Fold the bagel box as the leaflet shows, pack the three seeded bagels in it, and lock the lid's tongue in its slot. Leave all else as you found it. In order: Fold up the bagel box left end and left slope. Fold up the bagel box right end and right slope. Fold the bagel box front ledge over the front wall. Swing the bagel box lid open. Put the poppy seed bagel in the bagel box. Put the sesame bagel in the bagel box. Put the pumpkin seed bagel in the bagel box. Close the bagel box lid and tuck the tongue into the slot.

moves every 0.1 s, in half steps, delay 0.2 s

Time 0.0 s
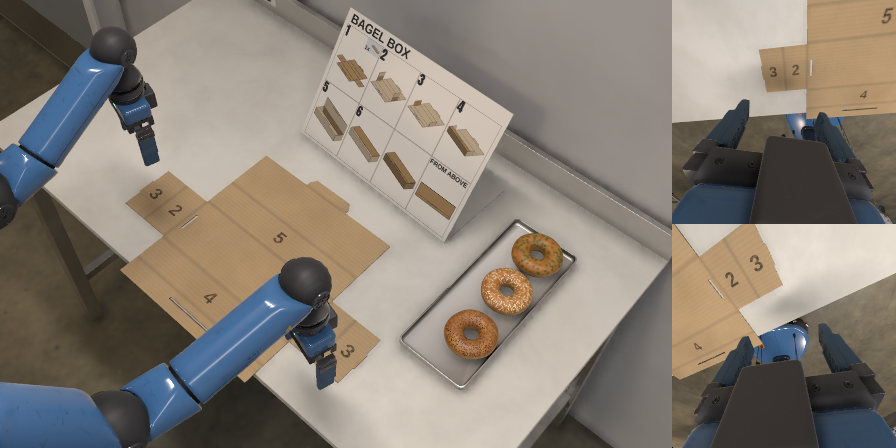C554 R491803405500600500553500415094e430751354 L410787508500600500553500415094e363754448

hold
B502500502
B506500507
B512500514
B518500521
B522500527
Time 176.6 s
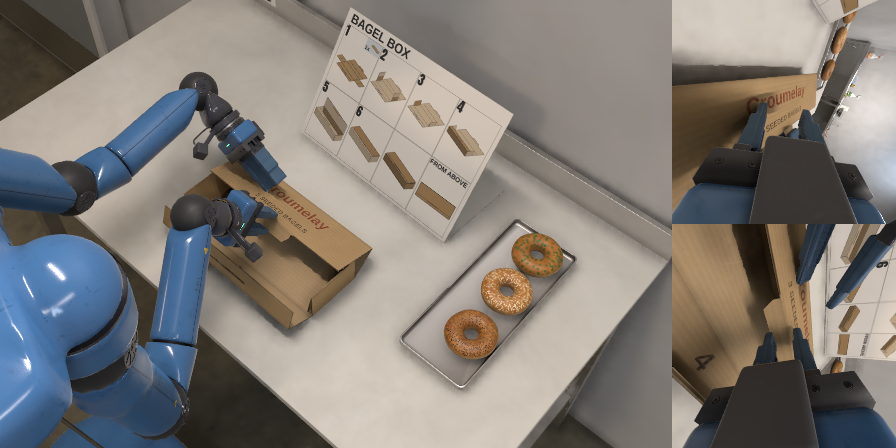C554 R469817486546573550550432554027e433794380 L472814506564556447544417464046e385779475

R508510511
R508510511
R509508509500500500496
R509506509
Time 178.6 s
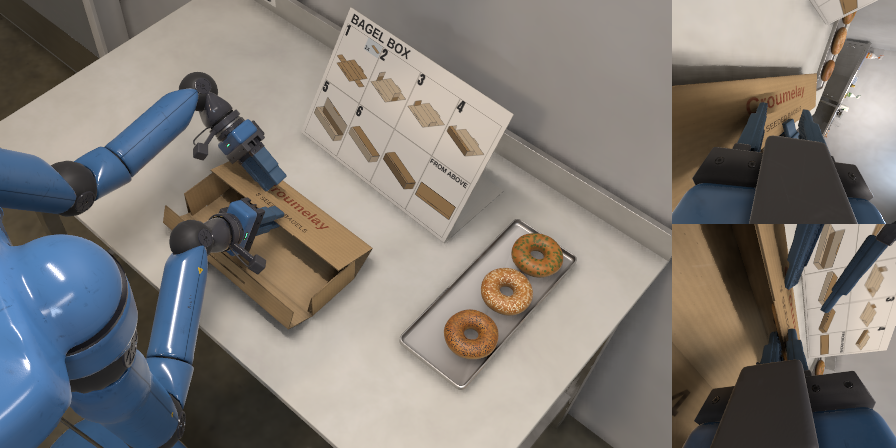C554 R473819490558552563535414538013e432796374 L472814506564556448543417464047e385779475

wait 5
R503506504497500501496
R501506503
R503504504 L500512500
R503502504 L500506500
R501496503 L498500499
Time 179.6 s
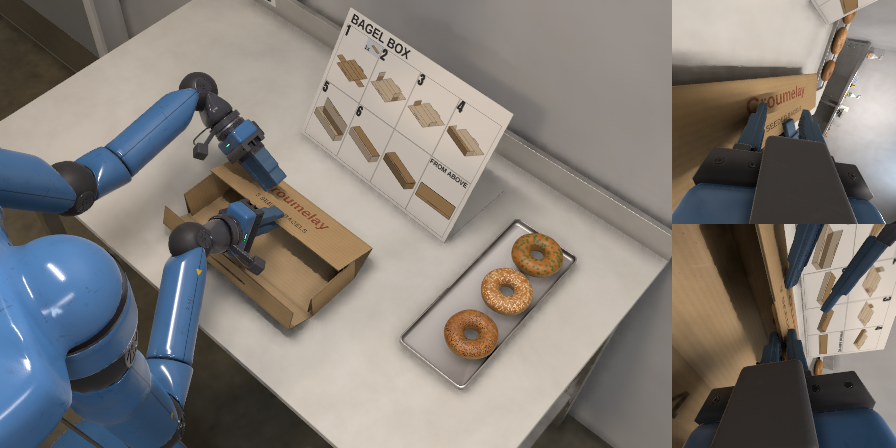C554 R473819490558551563535414537013e432796374 L472814506564556448543417464047e385779475

R498492499 L497494496
R497486496500500500497 L494490494
R496484495 L490488493
L488480501
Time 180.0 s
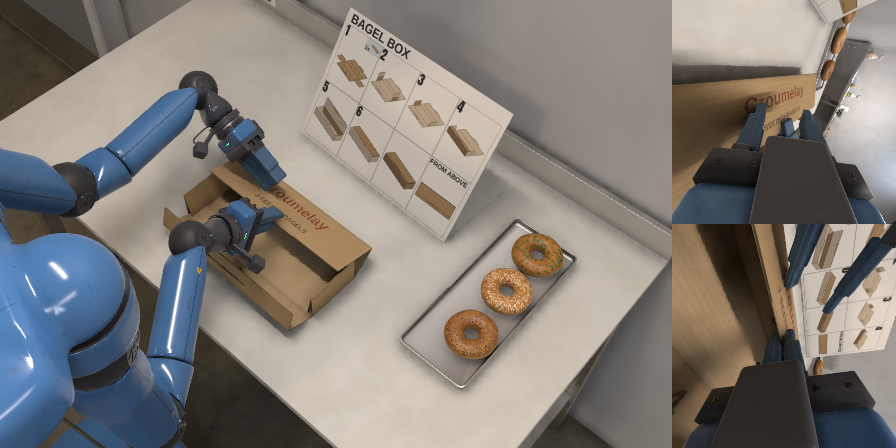C554 R473818490558552563535414538009e432796374 L472813506564557448544418464049e384780474

R501498498 L484470517
R503498499 L470458540
R502494501 L451456558
R501490503499500502500 L438464566
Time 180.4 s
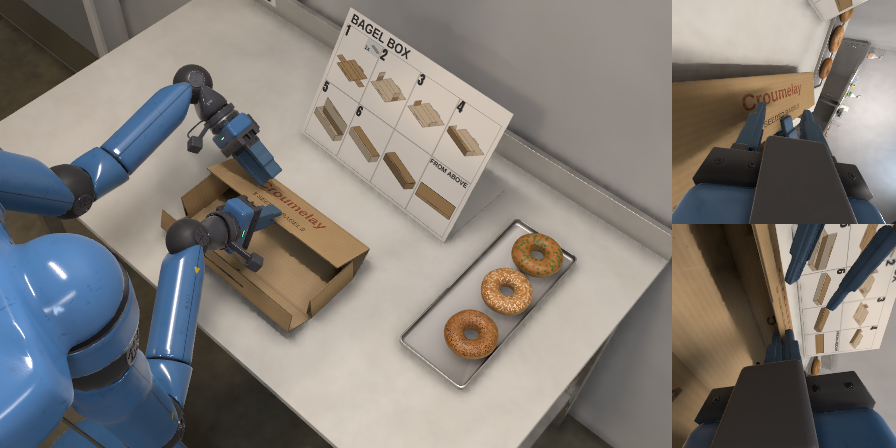C554 R472816490558551564534414538005e432796373 L469808506563557448544418464050e383780474

R501486503498500504500 L429474569
R503486504498500504500 L426480567
R506484506495500504500 L427482565
R510482507488502510500 L435486558
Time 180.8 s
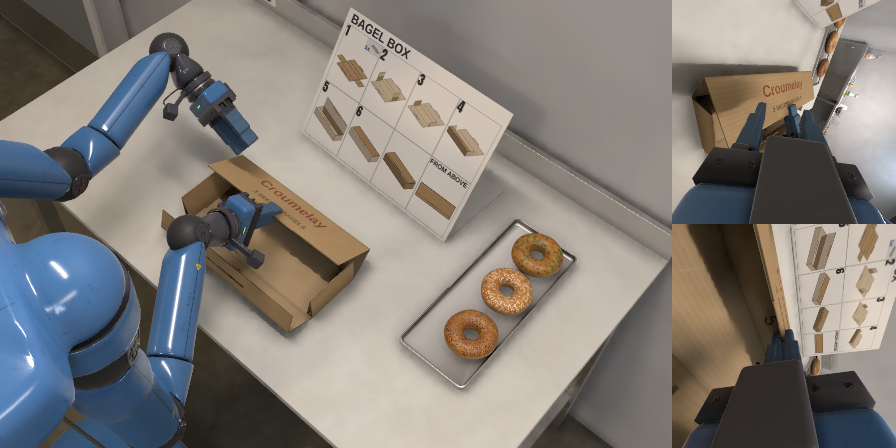C554 R473814490557553563536415539005e432796374 L456800520564557448544418464050e379777482

R510480510482502517500 L446490546
R511482513478500520500 L470494527
R513482514477500522500 L491498509
R513484514476500524500
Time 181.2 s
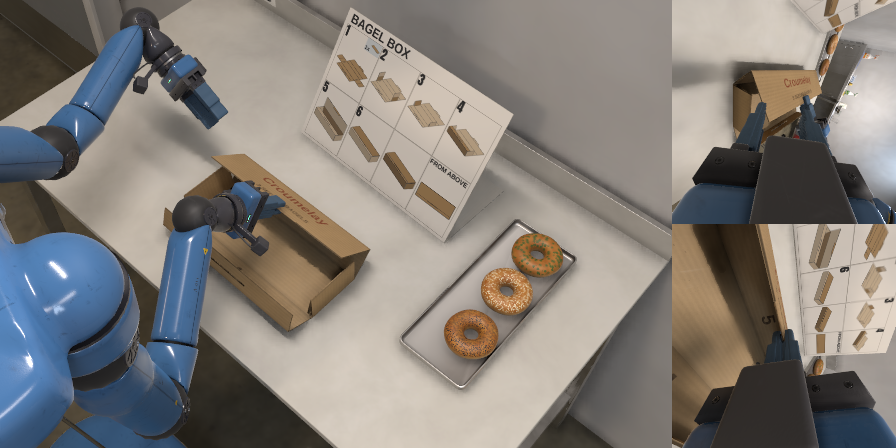C554 R474810491553562557542422546005e434794381 L442797533564557448544418464050e374772491

R515486515476500524500
R516488517477500522500
R516492517477500522500
R516492517477500522500
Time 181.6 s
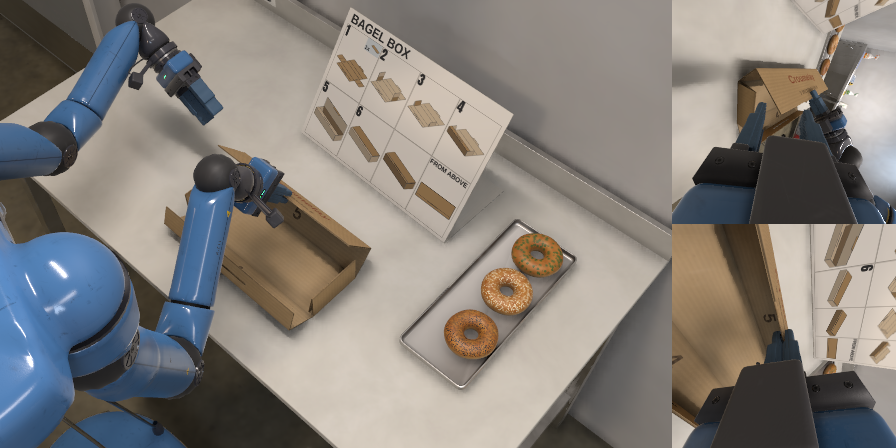C554 R477807495541580544555440559005e439789396 L440796534563557448544418464050e374772491

R516492517477500522500
R516492517478500520500
R517494516482500517500
R510496507488500510500
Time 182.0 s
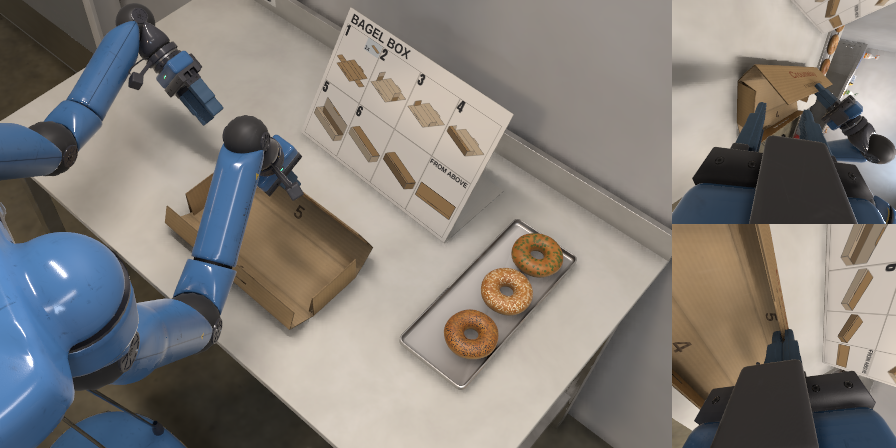C554 R481805499526592528563462568005e445780411 L440796534563557448544418464050e374772491

hold
R498498499500500500500
R500498500
hold
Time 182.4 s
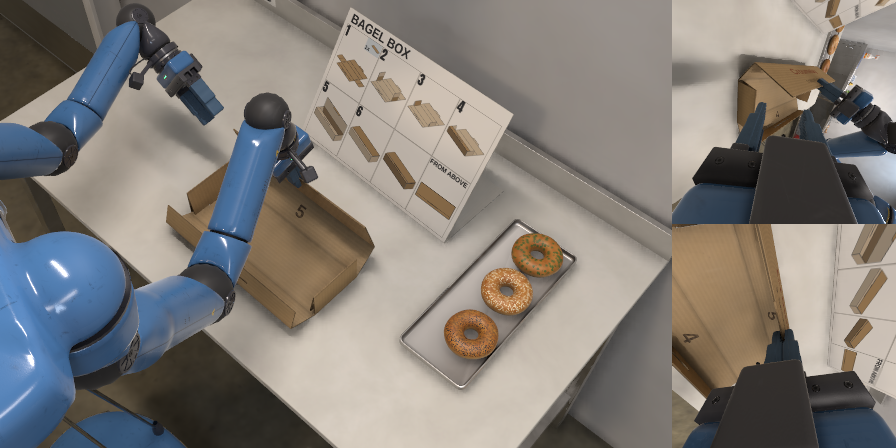C554 R483804501518597519565474571005e450774418 L441797535563557448544418464050e374772491

hold
hold
R499498497
hold
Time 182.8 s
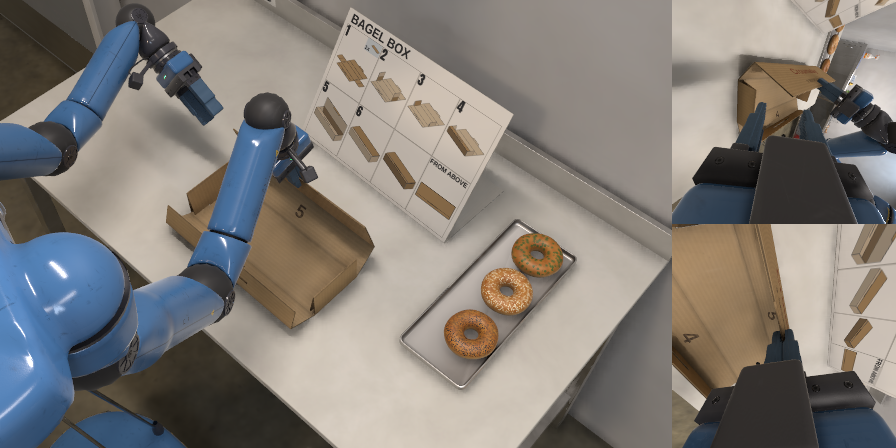C554 R483804501518597519565474571005e450774418 L440796534563557448544418464050e374772491

hold
hold
hold
hold
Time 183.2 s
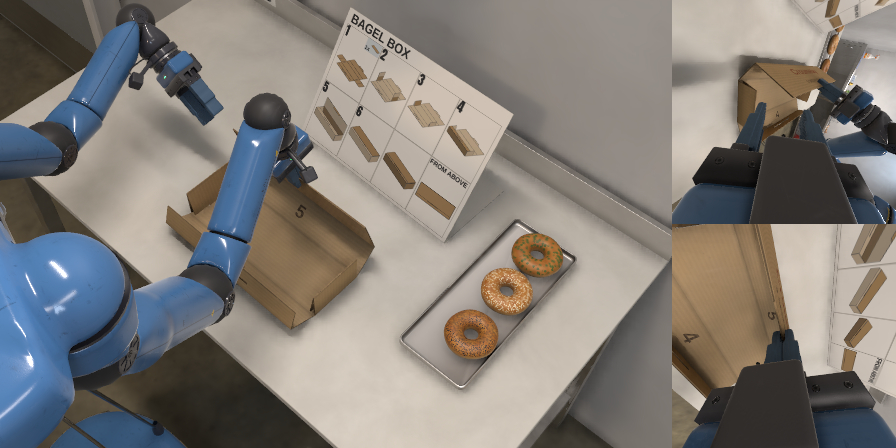C554 R483804501518597519565474571005e450774418 L440796534563557448544418464050e374772491

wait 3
R498498499500500500520 L489504503509498505504
R498498499500500500540 L478510507516498508500
L473512508518498509500
R501500498500500500540 L471512507518498509500
R501498498500500500540 L471512507518498509500
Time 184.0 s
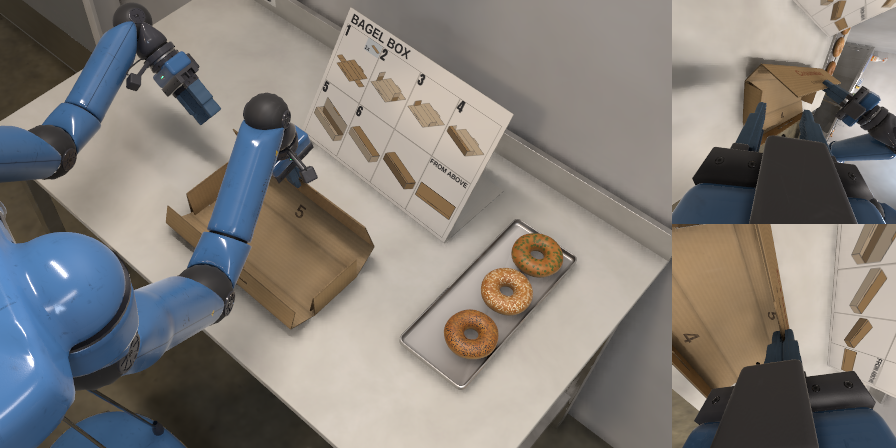C554 R483804501518597519565474571005e449775418 L438798535562562452547422459050e373773490

R499492497500500500529 L473514508518496509500
R496476495 L474514511519496508500
R495462493 L472512510518498509500
R496454486 L472512510518498509500
